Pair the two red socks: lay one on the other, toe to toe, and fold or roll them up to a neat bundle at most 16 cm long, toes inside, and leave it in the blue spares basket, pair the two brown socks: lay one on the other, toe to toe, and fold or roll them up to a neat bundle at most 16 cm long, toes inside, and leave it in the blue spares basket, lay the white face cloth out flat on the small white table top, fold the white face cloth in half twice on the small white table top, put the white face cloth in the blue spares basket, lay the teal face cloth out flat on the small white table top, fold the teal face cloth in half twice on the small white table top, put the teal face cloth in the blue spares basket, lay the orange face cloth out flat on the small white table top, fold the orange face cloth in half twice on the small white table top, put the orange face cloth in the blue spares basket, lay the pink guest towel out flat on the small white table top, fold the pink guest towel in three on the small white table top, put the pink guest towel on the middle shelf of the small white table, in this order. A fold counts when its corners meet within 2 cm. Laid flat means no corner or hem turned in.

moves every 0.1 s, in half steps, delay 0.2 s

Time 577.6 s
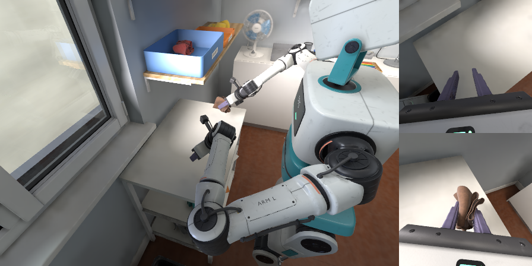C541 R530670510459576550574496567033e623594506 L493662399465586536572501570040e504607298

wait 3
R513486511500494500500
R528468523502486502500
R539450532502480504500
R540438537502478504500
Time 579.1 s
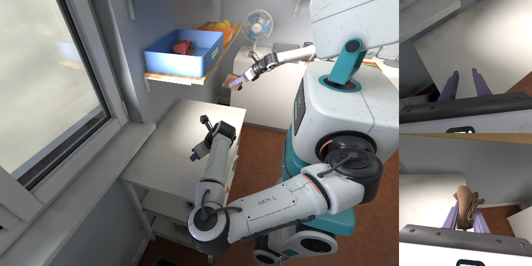C541 R545637522441570541553496584033e661583493 L493662399465587536572501570040e504607298

R508408517505494507500e520506486
R506410515505494509500
R505410511503494508500
R503408510503494506500
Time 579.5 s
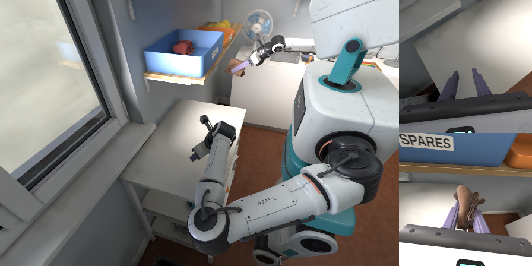C541 R547617526435565539549496587033e666583489 L493662399465586536572501570040e504607298

R498406504503494506500
R494406501503496506500
R489408505503496506500
R487408509501496506500e454506531
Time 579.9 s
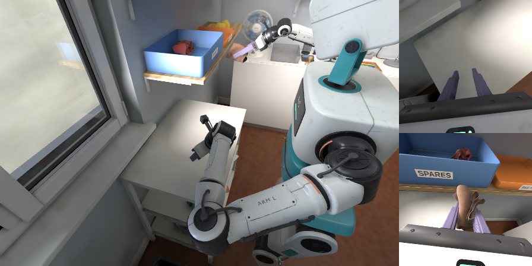C541 R547596528430561538545496589033e666583489 L493662399465586536572501570040e504607298

R483408508501496506500
R477410508503496506500
R461422510505496507500
R442436518505496509500
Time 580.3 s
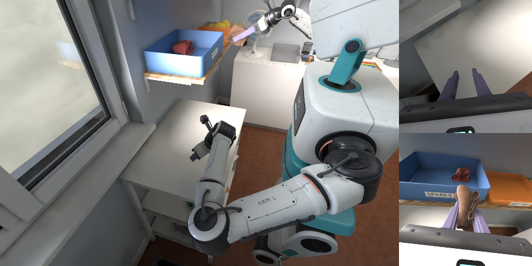C541 R545575529426557536542497591033e657584496 L493662399465586536572501570040e504607298

R425460526503496508500
R414478529503498506500
R410486529503500506500
R413490527
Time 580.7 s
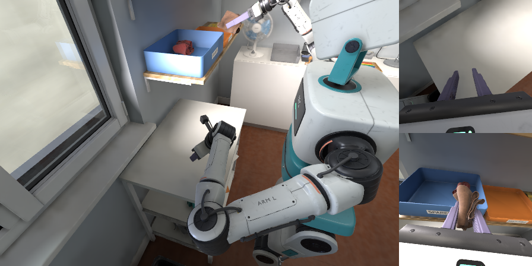C541 R531561534422552535539497592033e635583505 L493662399465586536572501570040e504607298

R431496525502500504500
R450500519
R475500511
hold
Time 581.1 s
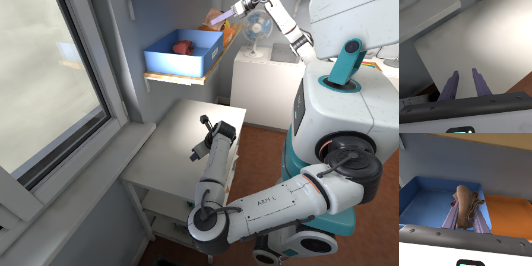C541 R515560539420550534538497592033e623583507 L493662399465587536572501570040e504607298

hold
hold
hold
hold
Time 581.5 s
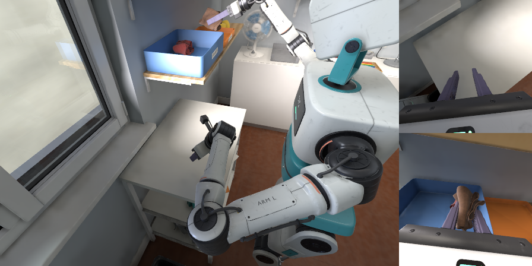C541 R512560540420549535538497592033e620583507 L493662399465586536572501570040e504607298

R492512501
R481526504
R473538509
R469544511
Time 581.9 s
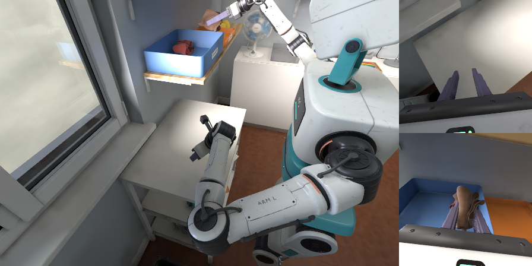C541 R511562540420549535538496592033e620584507 L493662399465586536572501570040e504607298

R469548509500500498500
R471550509499500494500
R473552509494500485500
R475552507490500477500e448490496 Le500500502
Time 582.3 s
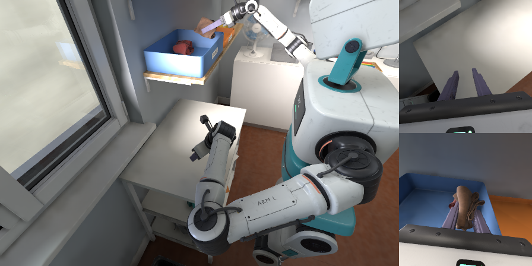C541 R503573543421551535538496592033e617586507 L493662399465586536572501570040e504607298

R483546508489500471500
R491542507489500469500
R494546503489500469500
R496548502489500469500
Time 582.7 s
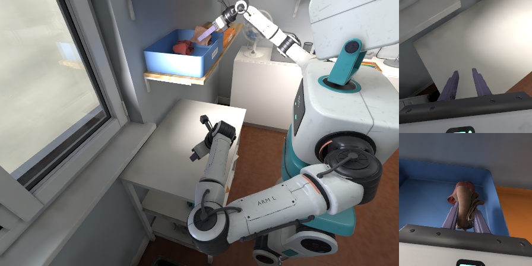C541 R499582545431566530537496593033e608585506 L493662399465587536572501570040e504607298

R498540500491500473500
R498528498494502481500
R500516498497502490500
hold
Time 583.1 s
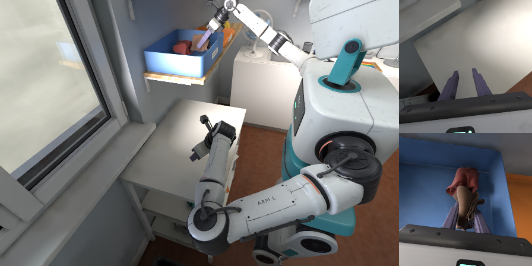C541 R498592545447581524536496593033e595581503 L493662399465586536572501570040e504607298

hold
hold
R500500502500500500509
hold
hold
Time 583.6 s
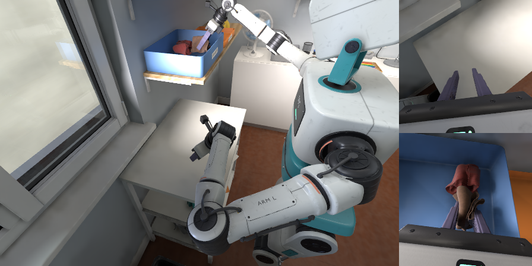C541 R498593545450583524537496593033e593580503 L493662399465586536572501570040e504607298

hold
hold
hold
R500500500500500500512
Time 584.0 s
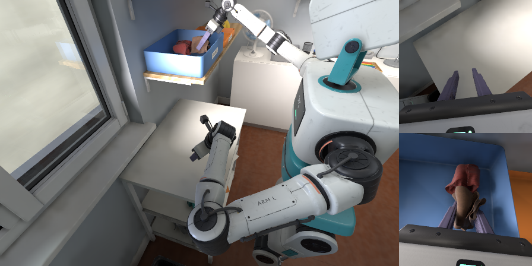C541 R498593545450583524537496593042e593580503 L493662399465587536572501570040e504607298

hold
R500500500500500500514
hold
R500500500500500500516
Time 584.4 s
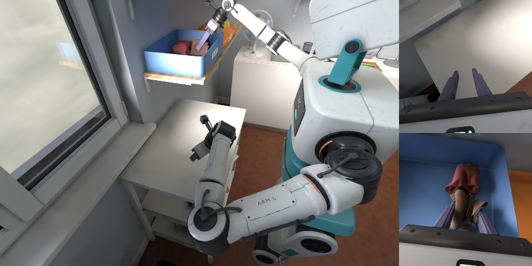C541 R498593545450583524537496593064e593580503 L493662399465586536572501570040e504607298

hold
R500500500500500500516
hold
R500500500500500500515
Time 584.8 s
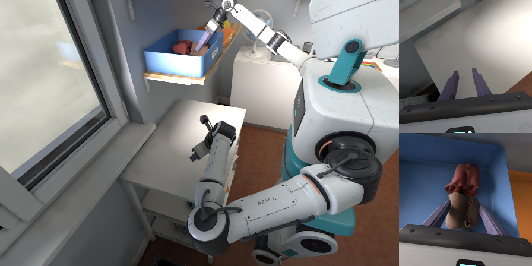C541 R498593545450583524537496593094e593580503 L493662399465586536572501570040e504607298

hold
hold
hold
hold
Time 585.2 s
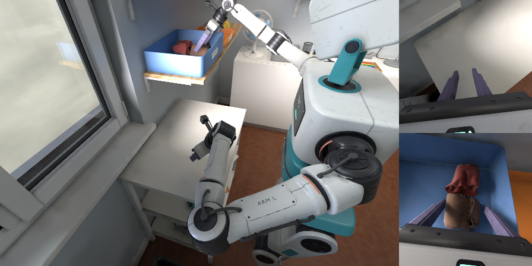C541 R498593545450583524537496593116e593580503 L493662399465586536572501570040e504607298

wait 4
R502486496503500508500
R502470496506500517500
R504462498508500523500
R504458500509500527503
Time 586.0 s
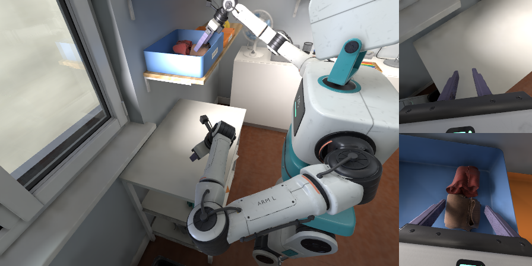C541 R498591545446581525537496593116e594580503 L493662399465587536572501570040e504607298

R506462499511500527500
R509462495511498529489
R513456491509498529500
R521446490509500527467
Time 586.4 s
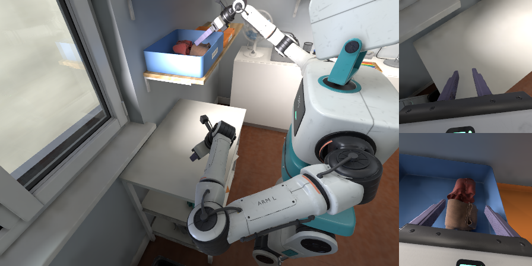C541 R500582544432566531538495592116e605584506 L493662399465587536572501570040e504607298

R534442487510500523500
R544444485506500517460
R558456482503498508471
R569470477500498502477
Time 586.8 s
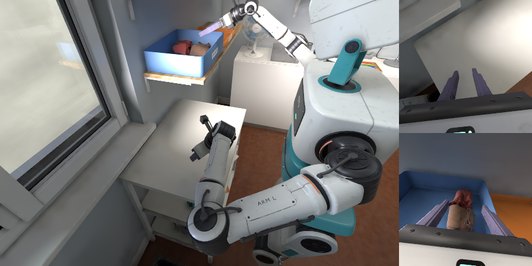C541 R506571542421549536539496592087e619586507 L493662399465587536572500570040e504607298

R575480474498498498500
R573484474498498496495
R558492480498498496500
R540498486498498496500
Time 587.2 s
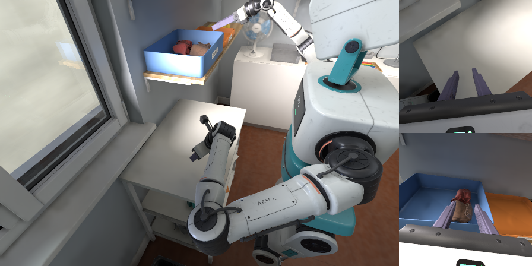C541 R521564536420548535538496592050e632585505 L493662399465587536572500570040e504607298

R519502492498498496500
R506502499
hold
hold
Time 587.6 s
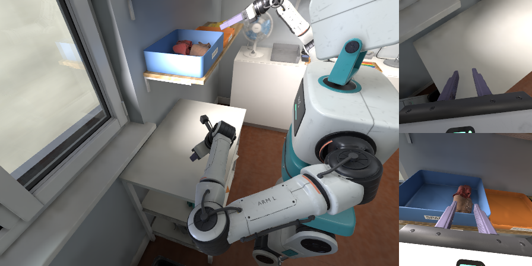C541 R529563533420550534537496593050e639584504 L493662399465586536572501570040e504607298

R517516494498498496496 L498484496502500500500
R536534486497496494490 L497466490504502502500
R552552481495496489500 L500450484504504504500
R561564478495496487485 L502444482505506507500
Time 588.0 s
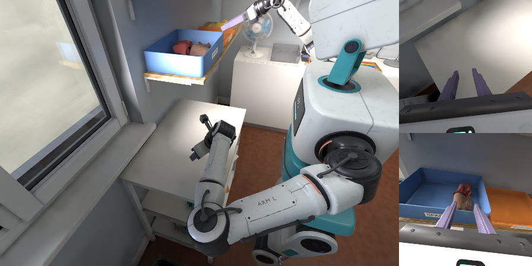C541 R531566533421552533536496593050e641584503 L493660399465586537572500569040e504606297

R559570476495494487500e570498465 L502440482505506507500
R555572474496494485500e560502466 L502440480506506505500
R553576475496494485500e556500464 L498440480506506505500
R549580475495494487500e554502462 L496440481506506505500
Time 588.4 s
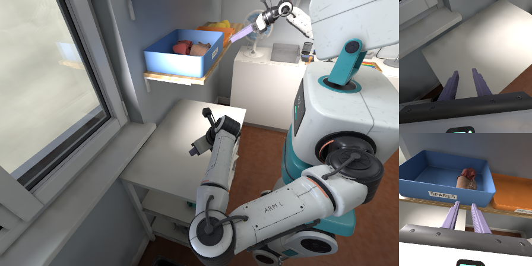C541 R543580527425560528532496594035e657583496 L493647395462583542575501566040e505601291

R545580477495492487500 L496442481506504505500
R541582478497492488503 L496444481506506505500
R537584478497494490500 L498446482506506505500
R535584476497494490497 L496444481508506505500
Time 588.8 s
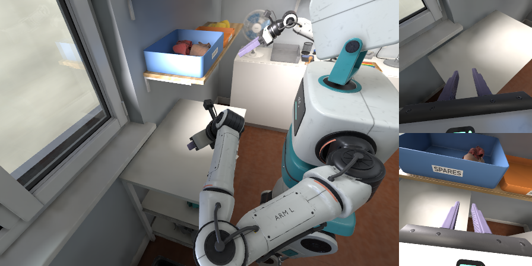C541 R553597522430567523527496596035e668583487 L493634390461579547578500563040e507595283

R535586474497494490500e529504469 L496446481506506505500
R533586473497494490500e525508473 L496448479506506503500
R535584472497494490500 L498448480506506503500
R539584470497494490500 L500448480506506505500
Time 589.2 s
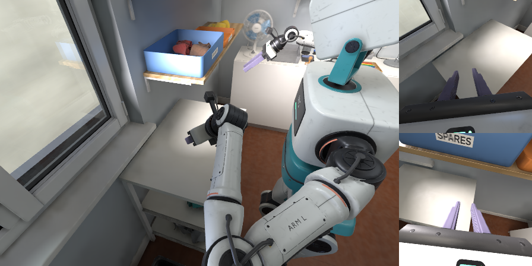C541 R561616517434572519523496597032e676583480 L492622386461576552581500559040e510591276

R537586474499494490500 L500448482504506504500e517480476
R531588475499494490500 L500448484504506502500e516476482
R527586475497494490500 L500448486504506502500
R529584473497494492500 L501450486504506502500
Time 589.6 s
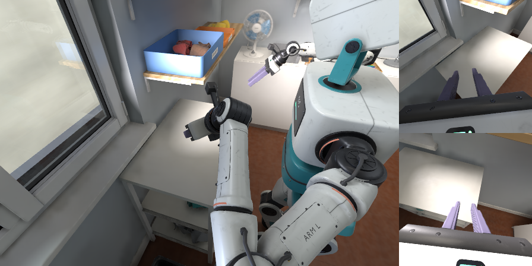C541 R568635510438577515518496598032e681583473 L492610382462573557583500555040e515587269

R527582471499494492500e502496496 L501450486504506500500
R523578472499496492500e500500502 L499452488504504500500
R516566478499496492500e497500508 L499460492502504502500
R512548485501496494500 L501472494
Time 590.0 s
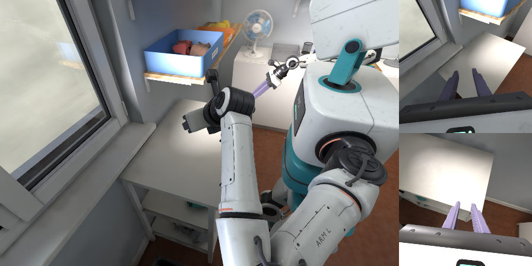C541 R574656504443581511513496599032e682582472 L492597378463570561586500552040e518583265

R507526493 L500486496502502500500
hold
L500500500500500500500
hold
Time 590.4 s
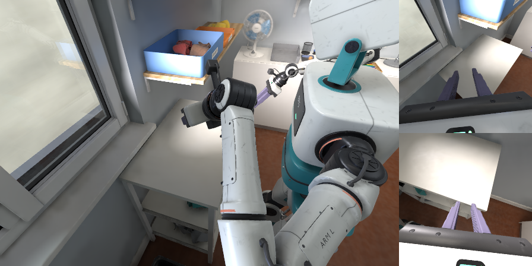C541 R576663501445583510511496599032e681582473 L492594377464569563587500550040e518582265

hold
L500502500
R500504500 L500506500
R500512500e500512502 L500512500e502512500
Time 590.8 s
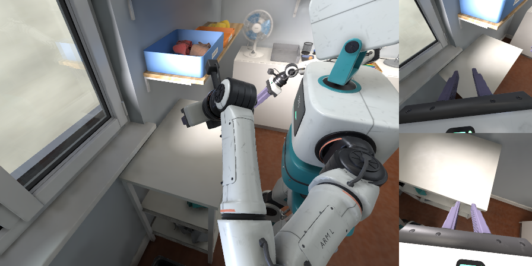C541 R576663501445583510511496599032e681582473 L492594377464569562586500550040e518582265

R500520500e500524500 L500520500e502520498
R500526500e500532500 L498526500e500530502
R500534500e500536500 L498534500e500536500
R500542500e500542502 L500542500e502540500
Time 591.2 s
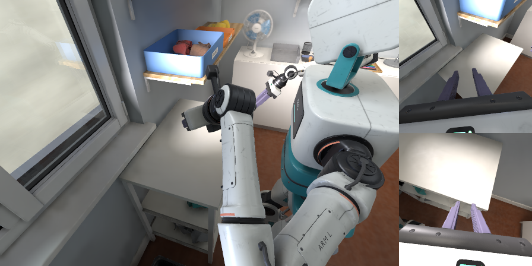C541 R576666501445583510511496599032e681585473 L492597377464569562586500550040e519584265

R500548500e498544504 L500548500e502544498
R500546502e497538506 L500546500e502542498
R500536502e498532504 L500538500e502534498
R500530500e500528500 L500530500e500528500
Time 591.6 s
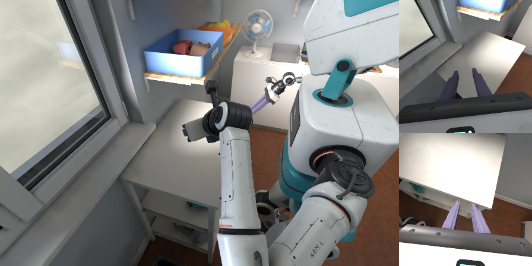C541 R576676501445583510511496599032e681593473 L492607377464569562586500550040e519593265

R500532498e500530500 L500532500e500532500
R500534498e500534500 L500534500e500536500
R500534500e500536500 L500534500e500534500
R500532500e500532500 L500532500e500530500
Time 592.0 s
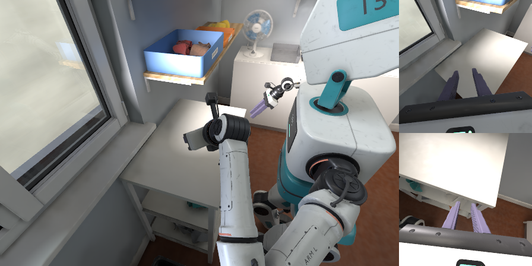C541 R576683501445583510511496599032e681600474 L492614377464569562586500550040e519601264

R502530500e500530500 L502530500e502528500
R502532500e500532500 L500532500e502532500
R500538500e500538502 L500538500e500542502
R498536500e500538502 L500536500e500538502
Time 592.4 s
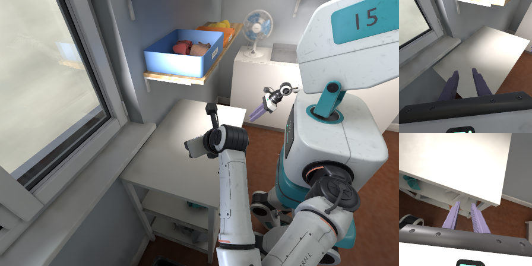C541 R576691502445583510511496599032e681609474 L492623377464569562586500550040e519609264

R500532500e500534500 L500532500e502530500
R502538500e500538500 L500536500e502536498
R500544500e500542502 L500544500e500544502
R498538500e498538502 L500538500e500540500
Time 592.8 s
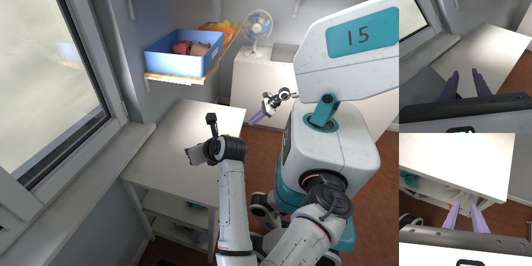C541 R576698501445583510511496599032e681615474 L492629377464569562586500550040e519615264

R500538500e500538500 L500538500e500538500
R500538500e500540500 L500538500e500540500
R500540500e500542500 L500540500e500542500
R500540500e500542500 L500540500e500540500
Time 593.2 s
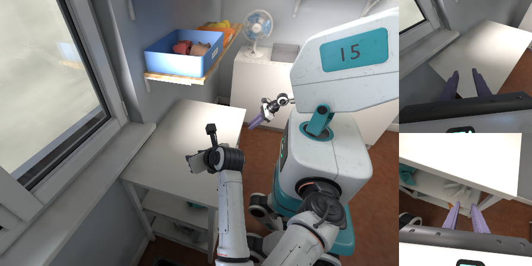C541 R576707501445583510511496599032e681624474 L492638377464569562586500550040e519624264

R500540500e500540500 L500540500e500540500
R500540500e500540500 L500540500e500540500
R500538500e500542500 L500540500e500540500
R500534500e500536500 L500536500e500536500
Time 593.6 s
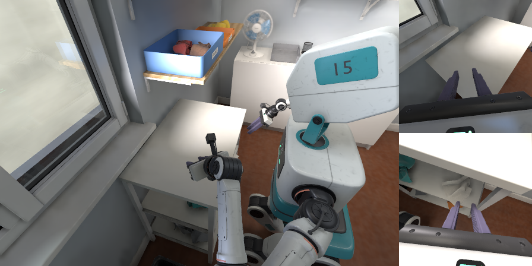C541 R576716502445583510511496599032e681633474 L492647377464569562586500550040e519633264

R502532500e500532500 L500532500e500534502
R500534500e500534500 L500532500e500534500
R500538500e500538500 L500538500e500538500
R500542500e500542502 L500542500e502542500
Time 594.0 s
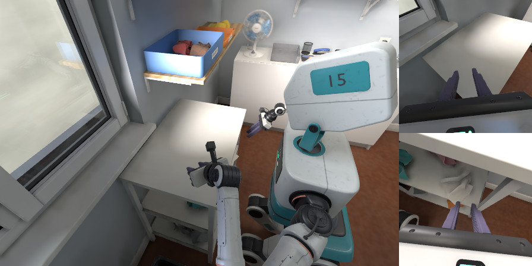C541 R576724502445583510511496599032e681641474 L492655377464569562586500550040e519642264

R500542500e500542502 L500542500e502542500
R500538500e500542500 L500538500e500540500
R500530500e500538498 L500532500e500534500
R500524500e502534496 L500524500e498530504
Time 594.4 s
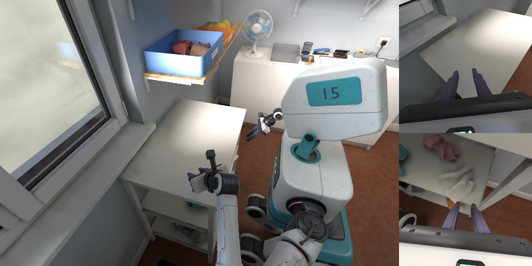C541 R576733502445583510511496599032e681650474 L492664377464569562586500550040e519650264

R500516500e502524498 L500516500e497524506
Le500506500
R500502500 L500502500
hold
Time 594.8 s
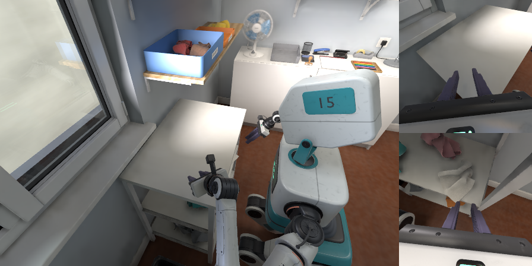C541 R576737502445583510511496599032e681657473 L492669377464569562586500550040e518657265

hold
hold
R489516493
R475534485500500502500
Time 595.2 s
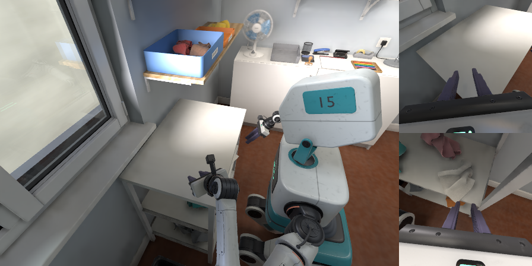C541 R576737502445583510511496599032e681657473 L492669377464569562586500550040e519657265

R468546480500500504500e472526533
R462552480500500504500e472536537
R458556481500500504500
R458560483
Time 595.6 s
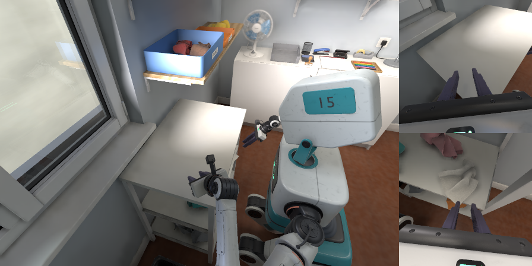C541 R570745498443582510511496599032e678660478 L492669377464569562586500550040e519657265

R457560485
R457556489
R467544492
R477532493e452498533
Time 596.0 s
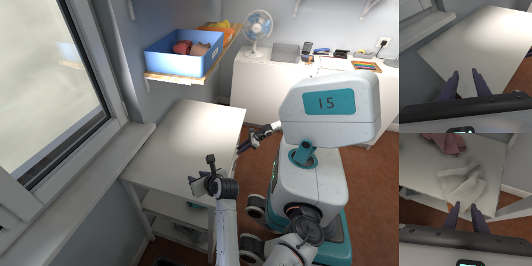C541 R560758495442581509511497599032e668669487 L492669377464569562586500550040e518657265

R488518495e463484526
hold
R500500500
hold
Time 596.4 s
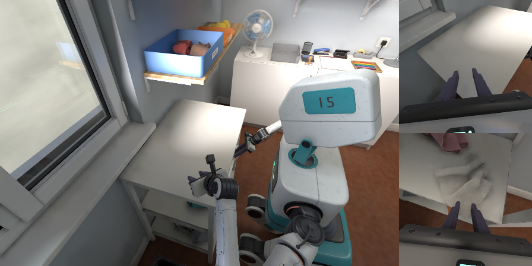C541 R556764494442581509511496599032e659670494 L492669377464569562586500550040e518657265

hold
R496502500
R492506499
R494506499
R498508498
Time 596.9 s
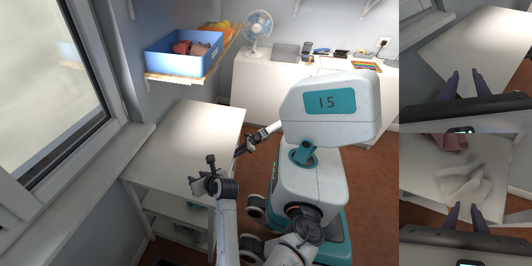C541 R555764494442581510511496599032e658670494 L492669377464569562586500550040e518657265

R500508500
R500506500
R500506500
R500506500500500500490
